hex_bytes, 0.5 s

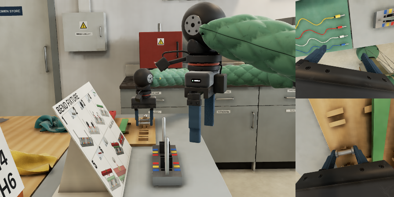R -23 385 1354, 0 100 0, -100 0 2, 53. L 111 187 613, 0 100 0, 40 0 92, 110. Camera 420, 0 20 98, 100 2 0

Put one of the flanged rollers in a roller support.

9E98055748008008009B77FC8017FD800800800000
